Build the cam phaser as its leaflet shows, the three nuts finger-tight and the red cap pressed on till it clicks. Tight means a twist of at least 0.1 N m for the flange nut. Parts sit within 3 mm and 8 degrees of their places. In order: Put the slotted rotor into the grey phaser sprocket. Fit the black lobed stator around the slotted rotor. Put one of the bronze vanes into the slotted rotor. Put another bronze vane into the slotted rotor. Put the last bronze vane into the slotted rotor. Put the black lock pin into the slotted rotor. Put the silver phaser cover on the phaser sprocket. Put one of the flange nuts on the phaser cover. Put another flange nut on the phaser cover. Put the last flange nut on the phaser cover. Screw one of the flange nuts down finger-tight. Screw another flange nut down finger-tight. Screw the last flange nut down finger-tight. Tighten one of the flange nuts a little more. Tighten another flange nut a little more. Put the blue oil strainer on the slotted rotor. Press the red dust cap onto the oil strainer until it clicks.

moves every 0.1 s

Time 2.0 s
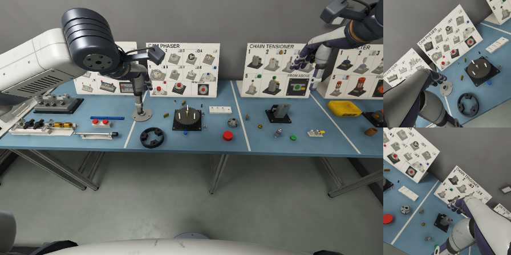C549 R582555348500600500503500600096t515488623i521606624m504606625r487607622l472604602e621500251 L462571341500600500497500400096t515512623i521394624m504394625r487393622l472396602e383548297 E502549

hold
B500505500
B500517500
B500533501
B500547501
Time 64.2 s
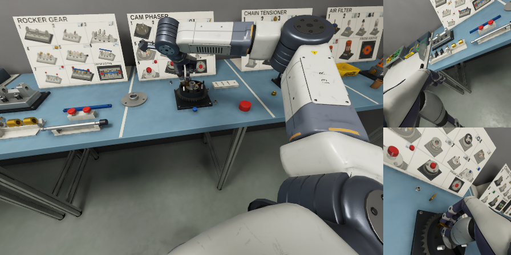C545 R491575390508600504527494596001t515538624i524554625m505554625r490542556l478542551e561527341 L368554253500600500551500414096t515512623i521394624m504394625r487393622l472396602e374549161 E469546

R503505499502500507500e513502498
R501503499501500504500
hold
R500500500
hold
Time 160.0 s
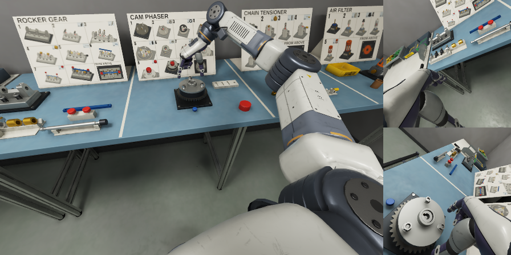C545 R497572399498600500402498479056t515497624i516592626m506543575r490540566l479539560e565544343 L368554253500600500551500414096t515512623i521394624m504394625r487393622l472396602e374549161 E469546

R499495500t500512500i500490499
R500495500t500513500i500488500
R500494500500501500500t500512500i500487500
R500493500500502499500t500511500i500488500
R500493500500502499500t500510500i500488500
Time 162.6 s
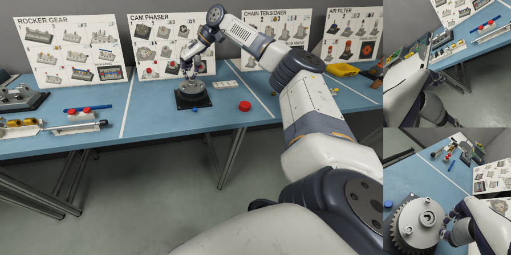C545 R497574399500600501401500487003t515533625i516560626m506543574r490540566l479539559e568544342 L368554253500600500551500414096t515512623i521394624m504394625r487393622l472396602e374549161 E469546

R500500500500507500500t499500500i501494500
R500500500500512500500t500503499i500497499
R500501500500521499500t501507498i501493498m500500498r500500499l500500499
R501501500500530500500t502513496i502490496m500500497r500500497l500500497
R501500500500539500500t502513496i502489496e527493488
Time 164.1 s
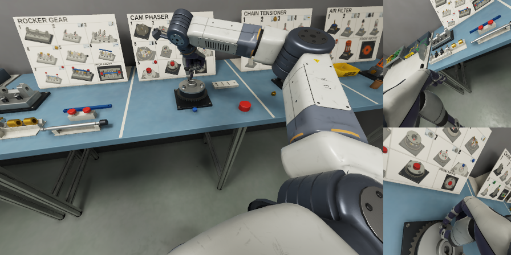C545 R498574399499600500549500587001t515535624i516558625m507544565r490541557l479541552e564532341 L368554253500600500551500414096t515512623i521394624m504394625r487393622l472396602e374549161 E469546

R499501499499557499500e444486505
R499501499498556499500e442476498
R500500499499556499500r500501499e440477494
R500500500500551500500e445490495
R499500500500539500500e457498494
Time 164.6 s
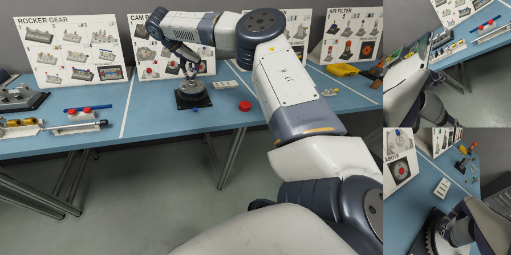C545 R498574398500600500599500511002t515534624i516557625m507545563r490542556l478542551e536524341 L368554253500600500551500414096t515512623i521394624m504394625r487393622l472396602e374549161 E469546

R500501500499529500500e464497492
R500501499499524500500e465496492
R500501499500523499500e464499490
R500500500500517500500e471501492
R500499501500508500500
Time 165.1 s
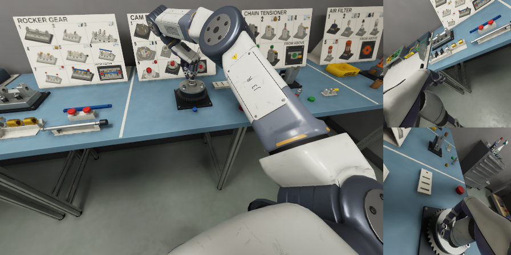C545 R498574398500600500596500472002t516534624i516557625m507545563r490542556l478542551e518524337 L368554253500600500551500414096t515512623i521394624m504394625r487393622l472396602e374549161 E469546

R500500500
hold
R500500500t502511497i501491497m500500499r500501500l500500499
R500500500500496500500t501505499i501495499
R500500500500491500500t500499500i500501500m500500501r500499500l500500501
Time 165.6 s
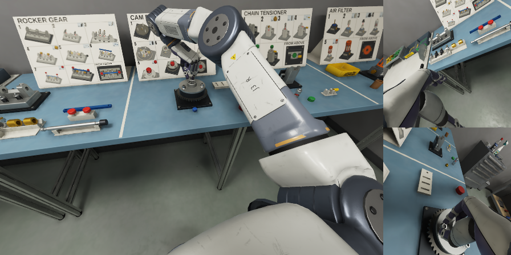C545 R498574398500600500597500476002t516534624i516558626m507545563r490543556l478542551e518523336 L368554253500600500551500414096t515512623i521394624m504394625r487393622l472396602e374549161 E469546

R501500500500479500500t500497500i500502500m500500501r500499500l500500501e526485502
R501501500500463500500t500497500i500503500e544481504
R500500501500452501500
R500499500500447501500e555484500
R500499500500445501500e559495501
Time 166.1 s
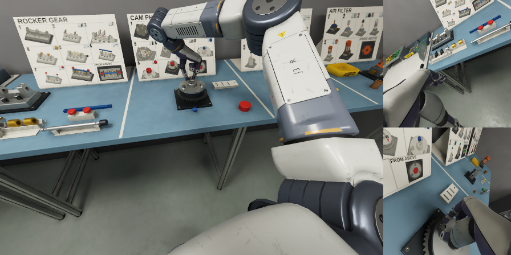C545 R498574398500600499588500548007t516531624i516561626m507545564r490542556l478542552e538515337 L368554253500600500551500414096t515512623i521394624m504394625r487393622l472396602e374549161 E469546

R500500500500444501500e562505501
R500500500500445500500i499501500m500500502r500500503l501498502e560513500
R500500500500445500500t499500500i499502500m500497505r500499504l501499503
R500500500500445501500r500499507l501498506
R500501500500445501500m500500503e548517492
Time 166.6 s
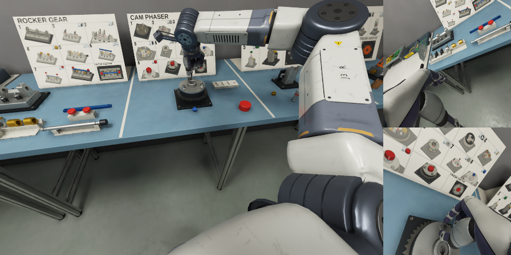C545 R497573398501600499506501600007t515531624i515563626m507542568r490541562l479539556e568520336 L368554253500600500551500414096t515512623i521394624m504394625r487393622l472396602e374549161 E469546

R501501500500446501500m500500503r500499504l500499504
R501501500500448501500r500500502
R501501501500451501500m500500502r500500502
R500502501499454501500m499500502e510515500
R500502501499456500500m499500502e501518505
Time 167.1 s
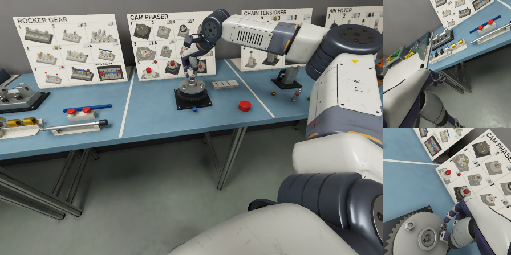C545 R497573398501600500426500567007t515531624i515563626m506542571r490540565l478539559e582530334 L368554253500600500551500414096t515512623i521394624m504394625r487393622l472396602e374549161 E469546

R499501501500454500500m500500502l501500501e492528511
R500502501499452500500m500501502e482533515
R500502501499459501500
R500501500499477501500
hold
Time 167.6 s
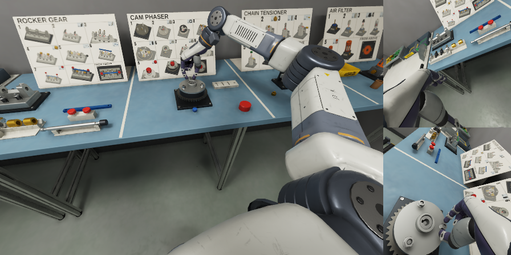C545 R498574399500600500401500511007t515531624i515563626m506543574r490541566l479539560e575541339 L368554253500600500551500414096t515512623i521394624m504394625r487393622l472396602e374549161 E469546

R500499499500499500500m500500501
hold
hold
hold
R500500500500501500500t500504500i500494499
R500500500500503500500
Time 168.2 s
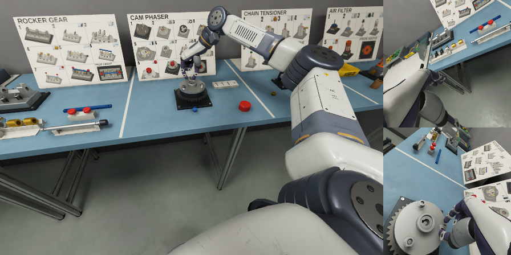C545 R497574399500600500401500511006t515532624i515562626m506543574r490541566l479539560e575541340 L368554253500600500551500414096t515512623i521394624m504394625r487393622l472396602e374549161 E469546

R500500500500505500500t500504500i501494500
R500500500500509500500t500500499i500499500
R500500500500518500500t501504499i501496499m500500499l500500499
R501500500500527500500t501509497i501492497m500500497r500500497l500500498
R501500500500536500500t501512497i501490496l501500497
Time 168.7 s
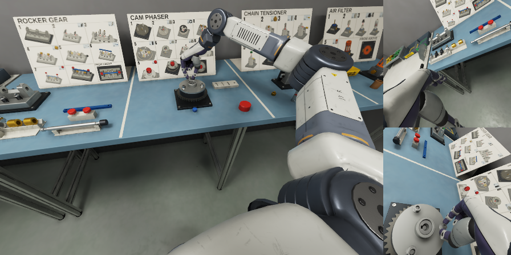C545 R497574399500600500407500536002t515534624i516558625m506543573r490540565l479539559e579540338 L368554253500600500551500414096t515512623i521394624m504394625r487393622l472396602e374549161 E469546

R501500500500543500500m500500497r500500497
R500500500500547500500i502489496m500500497r500500497l501501497e504485495
R500500500500547500500t502510497m500500497r500500497
R500499500500549500500m500500497l500500498
R500500500500551500500m500500497r500500497l500500498
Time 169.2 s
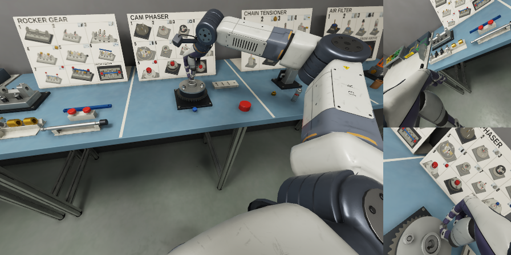C545 R498574399500600499463501593001t515535624i516558625m506544569r490540561l479540555e580534336 L368554253500600500551500414096t515512623i521394624m504394625r487393622l472396602e374549161 E469546

R500500500500552499500e469483508
R500500500500552499500m500500497r500501497l500501498
R500500500500553499500
R500500500500553500500i501490497m500500497l500501498e451491509
R500500500500553500500m500501498r499501499
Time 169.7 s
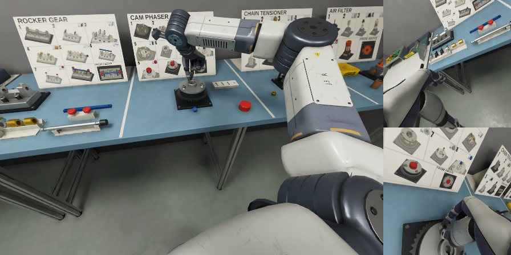C545 R498574399500600500553500585001t515534624i516557625m507544565r490541557l479540552e560527341 L368554253500600500551500414096t515512623i521394624m504394625r487393622l472396602e374549161 E469546

R499500499499552499500e447490502
R500501499499553499500e444488498
R500500499500552500500t503511497m500501499r500501499l500501500e446494498
R500500499500544500500e455501497
R500501500499533500500e461500495
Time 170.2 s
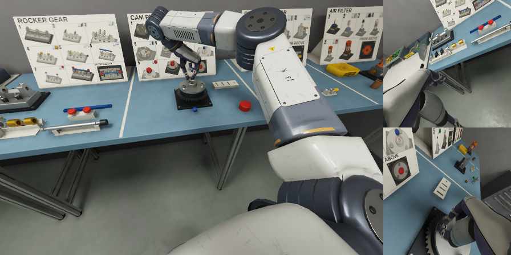C545 R498574398500600500599500511002t515534624i516557625m507545563r490542556l478542551e534524341 L368554253500600500551500414096t515512623i521394624m504394625r487393622l472396602e374549161 E469546

R500501500499525500500e466497492
R500501500500523499500e465497490
R500500500500521500500e466499490
R499500500500513500500
R499500500500505500500
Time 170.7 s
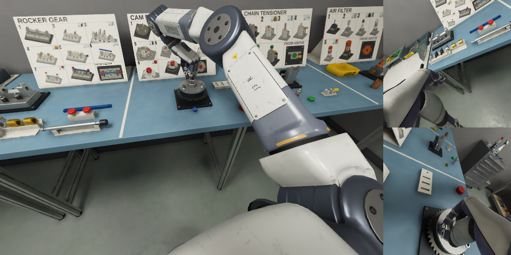C545 R498574398500600500596500473002t516535624i516558625m507546563r490543556l478542551e518524337 L368554253500600500551500414096t515512623i521394624m504394625r487393622l472396602e374549161 E469546

R500500500
hold
R500500500500499500500t501508497i501493497
R500500500500494500500t500503499i500497499
R501500500500487500500t500499500i500501500
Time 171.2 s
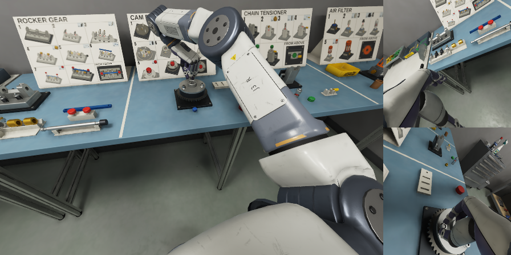C545 R498574398500600500597500475002t516535624i516558625m507546563r490543556l478542551e518523336 L368554253500600500551500414096t515512623i521394624m504394625r487393622l472396602e374549161 E469546

R501500500500472500500t500496500i500503500e533482502
R501500500500458500500
R500500501500449501500e555482502
R500499500500446501500
R500499500500445501500e560498501
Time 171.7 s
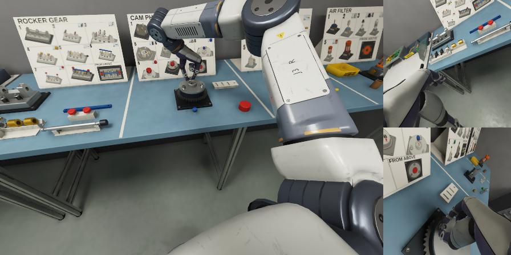C545 R498574399500600499588501547008t516531624i516561625m507546563r490543556l478542551e541514337 L368554253500600500551500414096t515512623i521394624m504394625r487393622l472396602e374549161 E469546

R500500499500445500500i500501500m500500503r500498503l500500502e562511502
R500501500500445500500m500498507r500498506l500499503
R500501501500444501500i499501500m500497506r500498506l500499503
R500500500500445501500i499501500m500499506r500500503l501498505
R501500500500446501500m500501504r500500502
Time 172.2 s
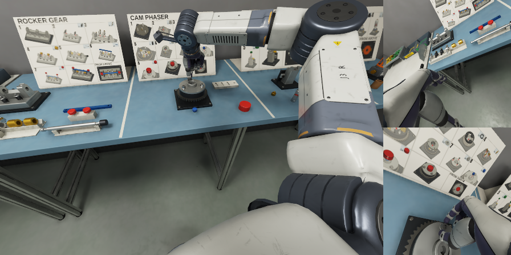C545 R497574398501600499508501600007t516531624i515563625m507543569r490540562l478540555e570521336 L368554253500600500551500414096t515512623i521394624m504394625r487393622l472396602e374549161 E469546

R501501500500448501500m499501504r500500502l501499504e536520493
R501502501500450501500
R500501501500452501500t499499501r500500502
R500501501499454500500m500500501r500500502l500500501
R500502501499455500500
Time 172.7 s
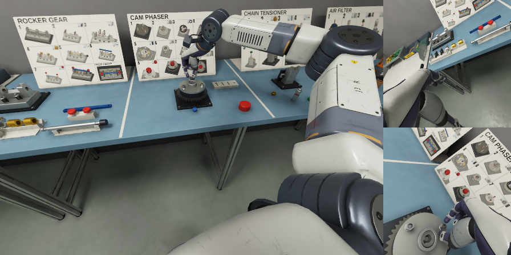C545 R497573399501600500427501568008t515530625i515563625m506544573r490540565l479539559e582531335 L368554253500600500551500414096t515512623i521394624m504394625r487393622l472396602e374549161 E469546

R500502501499453500500e488528512
R500501500500453501500e479529516
R500502500499466501500
R499501500500485501500
hold
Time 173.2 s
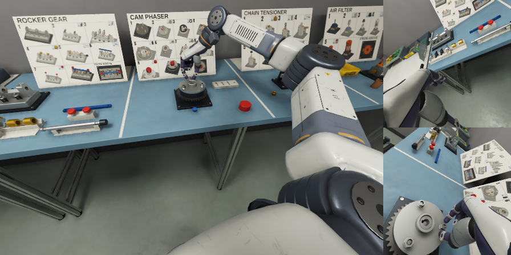C545 R497574398500600500401500512008t515530625i515563625m506544574r490540566l479539559e575541339 L368554253500600500551500414096t515512623i521394624m504394625r487393622l472396602e374549161 E469546

hold
Rt500505500i500497500
R500500501500502499500t500506500i500495500
R500500500500505500500t500506499
R500500500500510500500t500501499i501495500
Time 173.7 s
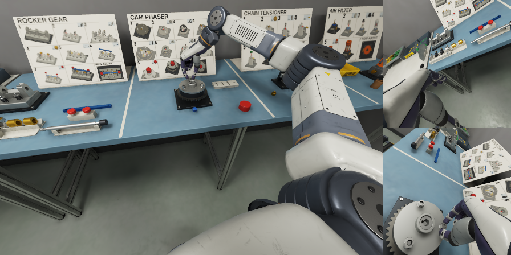C545 R497574399500600501401500514003t515533625i516560626m506544574r490540566l479539559e576540339 L368554253500600500551500414096t515512623i521394624m504394625r487393622l472396602e374549161 E469546

R501500500500518500500i501495500
R500500500500527500500t501506499i501496499
R500500500500536500500t501511498i501493497m500500498r500500498l500500498
R501500500500543500500t502515496i501490495m500500497r500500497l501500497
R501500500500546500500t502513496i501489496
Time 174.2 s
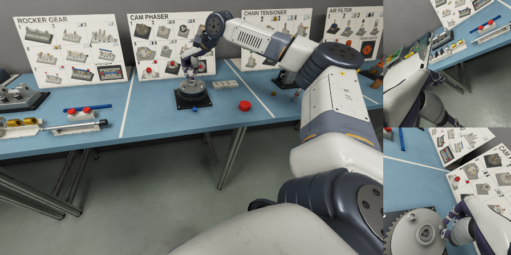C545 R498574399501600500422501562001t514535625i516559625m506544572r490540564l479539558e582538336 L368554253500600500551500414096t515512623i521394624m504394625r487393622l472396602e374549161 E469546

R500500500500548500500i502488496m500500497r500500497l501501497e497484498
R500500500500549500500m500500497r500500497
R500500500500551500500m500500497l500500498
R500500500500552500500m500500497r500500497l500500498e468485509
R500500500500552500500
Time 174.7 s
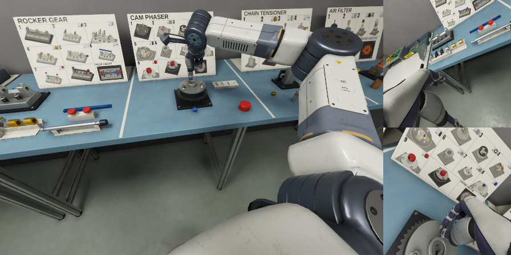C545 R498574398500600499499501600001t514536624i516559625m506544568r490540560l479540554e574531338 L368554253500600500551500414096t515512623i521394624m504394625r487393622l472396602e374549161 E469546

R500500500500553500500t503512496m500500497r500501497l500501498
R500500500500553499500e450490509
R500500500499553499500m500500497l500501498
R499500500499552499500e447490502
R499501500499552500500m500501498r499501499e445488498
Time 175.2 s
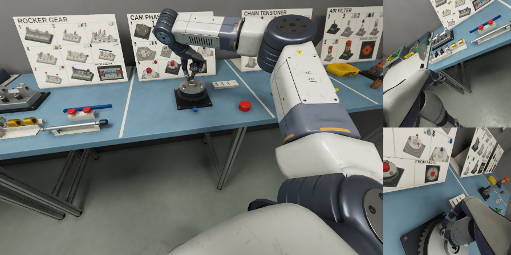C545 R498574398500600500580500559001t514535624i516558625m506544564r490541557l478541552e550526342 L368554253500600500551500414096t515512623i521394624m504394625r487393622l472396602e374549161 E469546

R500500500500552500500e446494497
R500500500500545500500e453501497
R500501500499533500500r500502499e462500495
R500501499499526500500e466497492
R500501499500523500500e467497492
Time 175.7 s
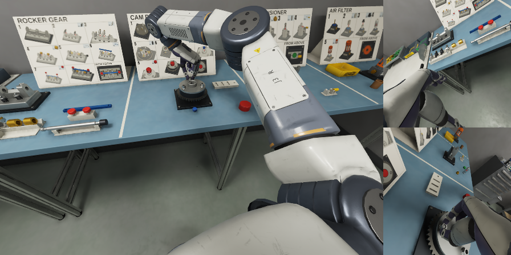C545 R498574398499600499600500491002t515535624i516558625m506545563r490543556l478541551e527524339 L368554253500600500551500414096t515512623i521394624m504394625r487393622l472396602e374549161 E469546

R500500500500521500500e466499490
R500500501500513500500
hold
R500500500
hold
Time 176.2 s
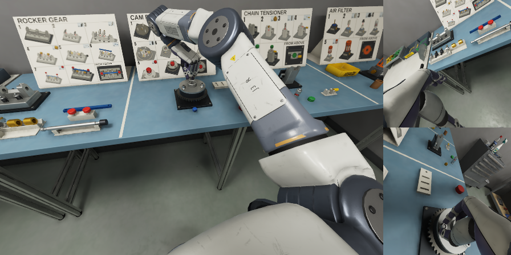C545 R497574398500600500596500472002t515535624i516558625m506545563r490543556l478541551e518524337 L368554253500600500551500414096t515512623i521394624m504394625r487393622l472396602e374549161 E469546

R500500500500499500500t503510497i501492497
R501500500500494500500t501503499i500497499
R501500500500487500500t500499500i500501500
R501500500500472500500t500497500i500503500e532482502
R501500500500458500500t500496500i500504500e546480503
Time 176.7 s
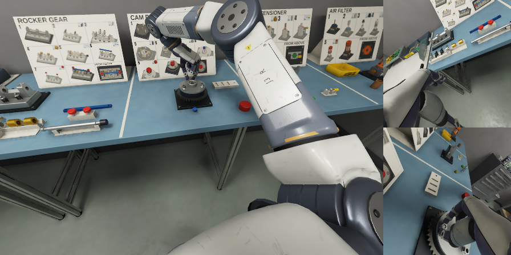C545 R498574398500600499600500501005t515532625i516560625m506545563r490543556l478541551e524519337 L368554253500600500551500414096t515512623i521394624m504394625r487393622l472396602e374549161 E469546

R500500500500449501500e554482502
R500499500500447500500e555488500
R499499500500445500500m500500501e559498501
R499500500500444501500m500501503r500500503l501498503e562510502
R500501500500444501500i499500500m500499506r500498506l500498505
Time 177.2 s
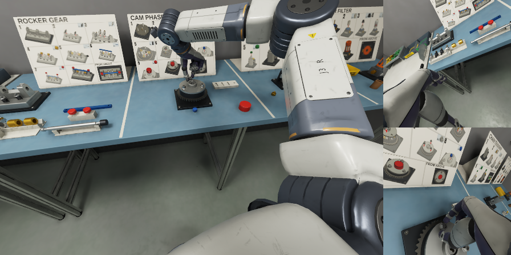C545 R497574399500600499555501584009t515530624i516563625m506546565r490543557l479540553e554516338 L368554253500600500551500414096t515512623i521394624m504394625r487393622l472396602e374549161 E469546

R501501500500445501500m500497506r500496505l500499504
R500500500500445500500m500498506r500498505l500500502
R500500500500445500500t500501500m500500505r500501503l501500502
R501502500500448501500r500501503e536519493
R501502501499451501500m500500502r500500502l500500502
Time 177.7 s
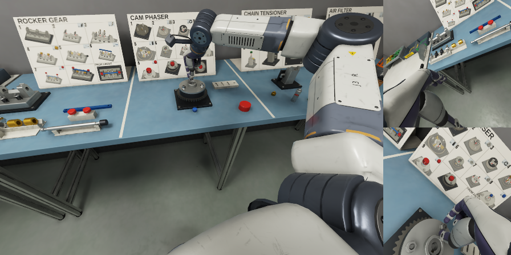C545 R497574398501600500461500592007t515531624i515563625m506544573r490541564l479539557e578525335 L368554253500600500551500414096t515512623i521394624m504394625r487393622l472396602e374549161 E469546

R501501501499452501500l500500502
R501501501499454501500m500500501r500499501
R500502501499455501500e499525507
R499501501499453501500r500500501l501500501e488530512
R500502500499452500500e478528515
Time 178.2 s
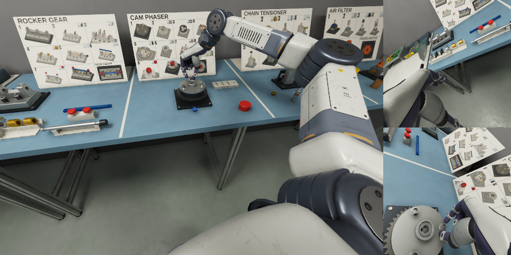C545 R497573399501600500405500532007t515531624i515563625m507544574r490540566l479539559e580537337 L368554253500600500551500414096t515512623i521394624m504394625r487393622l472396602e374549161 E469546

R500502500500466501500l500500501
R500501500500485501500
R500500499500497500500
hold
Rt500504500i500496500
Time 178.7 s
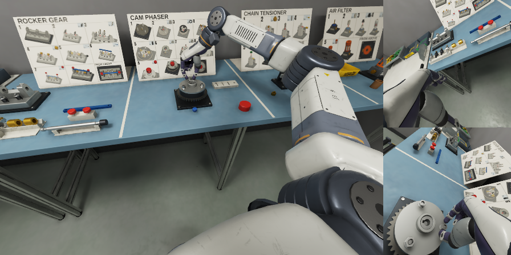C545 R497574398500600500401500511007t515531624i515563625m507544574r490540566l478539560e575541340 L368554253500600500551500414096t515512623i521394624m504394625r487393622l472396602e374549161 E469546

R500500501t500505500i500495500
R500500501500502500500t500505500i501495500
R500500500500505500500t500500499i501494500
R500500500500508500500t500504499i500496499
R501500500500516500500t501509497i501493497m500500498r500500498l501500498
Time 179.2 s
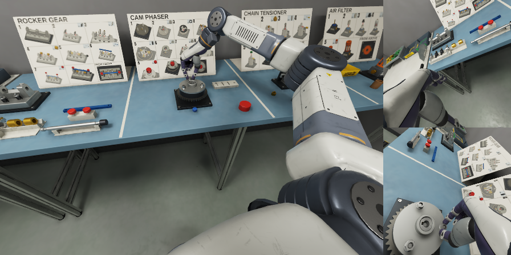C545 R497574399500600500402500520003t515533625i516558626m507544574r490540566l478539560e576541339 L368554253500600500551500414096t515512623i521394624m504394625r487393622l472396602e374549161 E469546

R501500500500525500500t502514496i502490495m500500497r500500497
R501500500500534500500l501500497
R500500500500542500500i502489496m500500497r500500497l501500497
R500500500500546500500t502511497m500500497r500500497e505486495
R500500500500547500500m500500497r500500497l500500498
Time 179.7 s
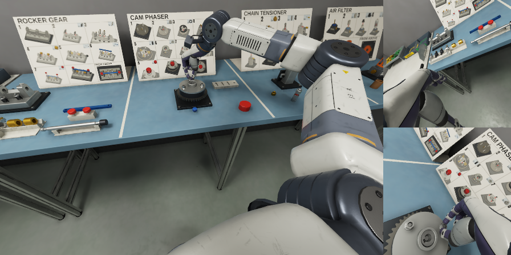C545 R498574399501600500437501578001t515535624i516558625m507544569r490540561l479539556e582537336 L368554253500600500551500414096t515512623i521394624m504394625r487393622l472396602e374549161 E469546

R500500500500549500500m500500497r500500497l500500498
R500500500500551500500e478484506
R500500500500552500500m500500497r500501497l500501498
R500500500500553500500
R500500500500553499500m500500497l500501498e456487510
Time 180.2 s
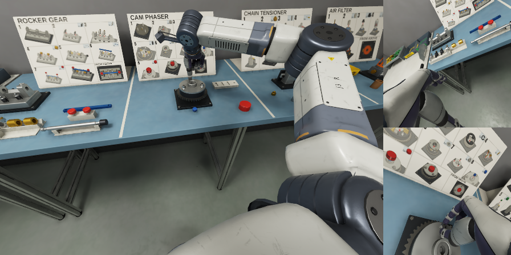C545 R498574399499600500523500597001t515535624i516558625m507544565r490541558l479540553e571530339 L368554253500600500551500414096t515512623i521394624m504394625r487393622l472396602e374549161 E469546

R500500500500553499500m500500497r499501498
R500500500499553499500
R500501499499552500500e448492504
R500501499499552500500t503512496i501490497m500501499r500502499l500501499e445485499
R500500499499552499500e443489496
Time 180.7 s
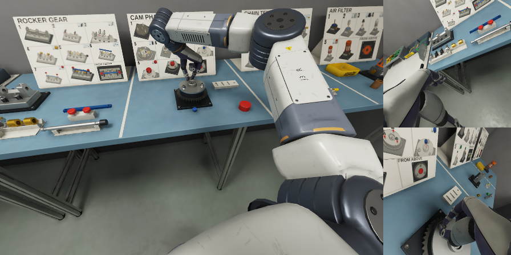C545 R498574398499600500592501538002t515535624i516558625m507545563r490542556l478541551e546525341 L368554253500600500551500414096t515512623i521394624m504394625r487393622l472396602e374549161 E469546

R499500500499547499500e449499495
R500501500500536500500e461503497
R500501500500527500500e468499493
R501501499499522500500e467497493
R500501500499521499500e465501489
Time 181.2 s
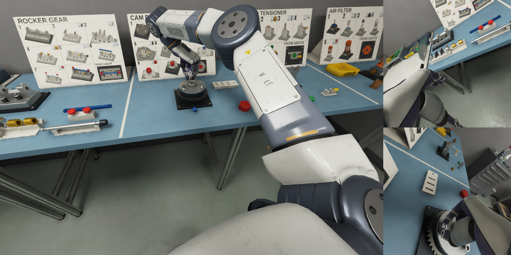C545 R498574398499600499598500481002t516534624i516557625m507545562r490543556l478542551e524524338 L368554253500600500551500414096t515512623i521394624m504394625r487393622l472396602e374549161 E469546

R500500500500515500500e475502493
hold
hold
R500500500
hold
Rt501510497i501491497
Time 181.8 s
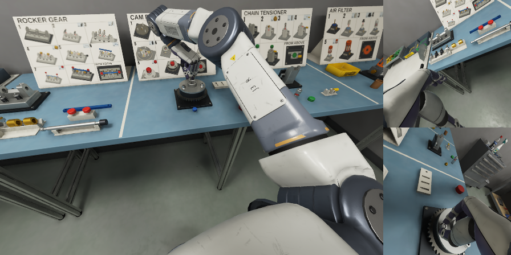C545 R498574398499600500596500472002t516535624i516558625m507545562r490543556l478542551e518524336 L368554253500600500551500414096t515512623i521394624m504394625r487393622l472396602e374549161 E469546

R500500500500496500500t501504499i501496499
R501500500500489500500t500499500i500501500e513490501
R501501500500475500500t500497500i500503500e530484503
R501501500500460500500t500496500i500503500e544480503
R500499500500450500500
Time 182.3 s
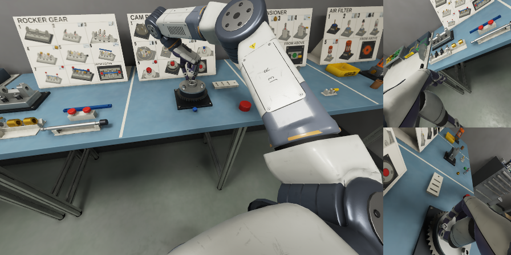C545 R498574398500600499600500506006t516532624i516560625m507545562r490543556l478542551e529518337 L368554253500600500551500414096t515512623i521394624m504394625r487393622l472396602e374549161 E469546

R500499500500447501500e554484499
R499499500500445501500i499501500e560497502
R500500500500444501500t500501500i499501500m500499504r500498504l500499503e563509503
R500500501500444501500i499501500
R501501500500445500500i500501500m500499508r500498507l501498506
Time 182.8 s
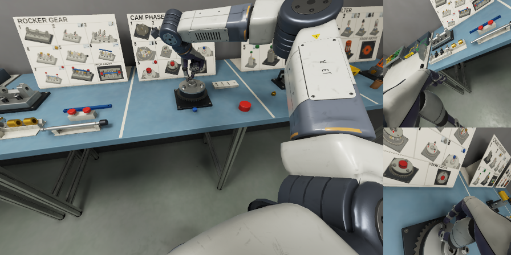C545 R498574399500600499549501587008t516531624i515563626m507544565r490541559l478541553e558517337 L368554253500600500551500414096t515512623i521394624m504394625r487393622l472396602e374549161 E469546

R500500500501445500500t499500500m500500504r500500504l500499504
R500500500500445501500r500500504l500500503
R501501500500447501500m499500502r500500502l500500502
R501502501500450501500r500500502
R500502501499452501500r500500502e517518498
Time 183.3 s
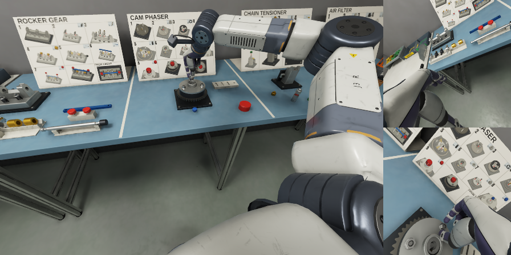C545 R497574398501600500456500590007t515531624i516563626m506543570r490541564l478540558e580527334 L368554253500600500551500414096t515512623i521394624m504394625r487393622l472396602e374549161 E469546

R500501501499454501500m500500502l501500501
R500501501499456501500m500500502r500499501e500521506
R500501501499454500500m500500502r500499501e490531512
R500502501499451500500m500500502l500499501
R500502500500462501500e480519512
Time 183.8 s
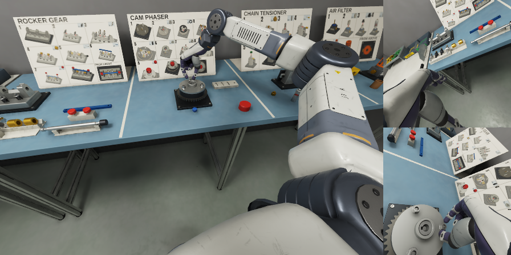C545 R497574399501600500404501527007t515531624i516563626m506543573r490540566l479539559e578539338 L368554253500600500551500414096t515512623i521394624m504394625r487393622l472396602e374549161 E469546

R499500499500481501500
R500500499
hold
hold
hold
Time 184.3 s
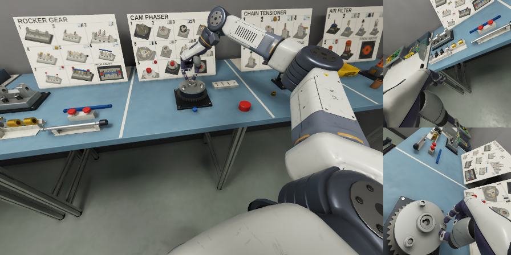C545 R497574399500600500401500511007t515531624i516563626m506543574r490540566l478539560e575541340 L368554253500600500551500414096t515512623i521394624m504394625r487393622l472396602e374549161 E469546

R500500500500501500500t500505500i500494500
R500500500500503500500
R500500500500505500500t500505500i500494500
R500500500500509500500t500501500
R501500500500518500500t501505498i501494498r500500499l500500499
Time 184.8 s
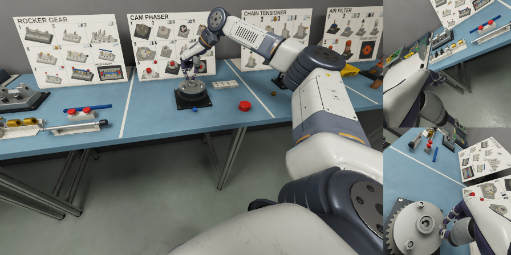C545 R497574398500600500402500518003t515533625i516559626m506543574r490540566l478539560e576541339 L368554253500600500551500414096t515512623i521394624m504394625r487393622l472396602e374549161 E469546

R501500500500527500500t501510496i502490496m500500497r500500497l501501498
R501500500500536500500t501513496i502488495l501501497
R501500500500543500500t502512497m500500497r500500497e512487492
R500500500500547500500m500500497r500500497l501500498
R500499500500548500500m500500497r500500497l500500498
